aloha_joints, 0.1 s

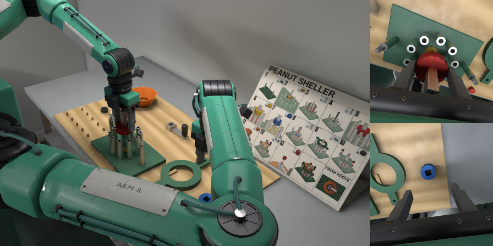R joints 89 73 -85 118 -88 94 -125, 483 -381 150, 0 0 -100, -17 -98 0, 70. L joints 111 12 -113 105 107 -68 87, 489 -34 127, 0 0 -100, 2 -100 0, 57. Torso joints 625. Camera -71 -777 723, 63 55 -54, 66 -75 1
[1.939, 0.201, -1.969, 1.830, 1.861, -1.180, 1.516, 0.52, 1.561, 1.278, -1.488, 2.063, -1.538, 1.635, -2.180, 0.64, 0.625]

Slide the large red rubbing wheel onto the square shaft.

[1.934, 0.199, -1.972, 1.832, 1.854, -1.175, 1.521, 0.46, 1.561, 1.278, -1.488, 2.063, -1.538, 1.635, -2.180, 0.64, 0.625]
